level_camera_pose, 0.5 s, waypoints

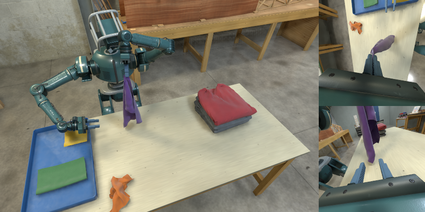R -411 978 830, 92 21 32, 32 0 -95, 40. L -185 644 913, 0 91 -42, -6 42 91, 2. Base. Camera 1938, 0 70 71, 100 0 0
R397744458592521532532500405040 L454661478500591458494542591002 B500500500

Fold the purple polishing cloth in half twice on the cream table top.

L453661478499591458519541589000
